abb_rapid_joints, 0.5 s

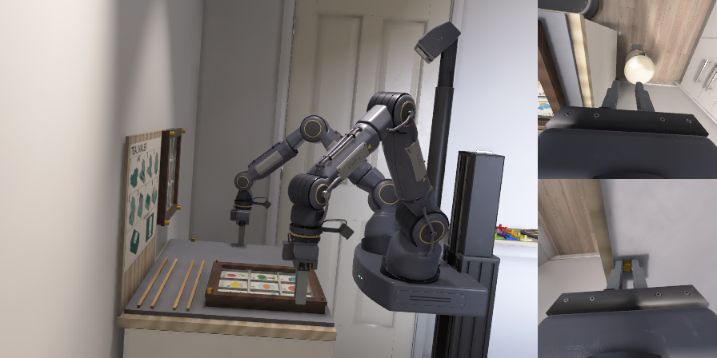R joints 4 48 -20 79 -6 49 -13, 541 -346 867, -1 0 -100, -1 100 0, 15. L joints 13 26 -33 89 -1 55 -40, 399 505 959, 0 0 -100, -1 100 0, 28. Torso joints 536. Base. Camera 521 1636 1332, -3 -99 -11, -100 2 8
T_ROB_R: MoveAbsJ [3.6,47.7,-19.9,79.2,-6.2,49.3,-13.5], vmax, fine, tool0;
T_ROB_R: g_MoveTo 14.9;
T_ROB_L: MoveAbsJ [13.4,25.8,-32.5,89.1,-1.4,55.1,-40.4], vmax, fine, tool0;
T_ROB_L: g_MoveTo 27.7;
Set_torso [536.2];
Set_base [0.0,0.0,0.0];

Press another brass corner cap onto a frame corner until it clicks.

T_ROB_R: MoveAbsJ [2.1,44.2,-20.2,78.9,-6.7,53.3,-13.2], vmax, fine, tool0;
T_ROB_R: g_MoveTo 0.0;
T_ROB_L: MoveAbsJ [13.4,25.8,-32.6,89.1,-1.4,55.0,-40.4], vmax, fine, tool0;
Set_base [-0.1,0.0,0.0];
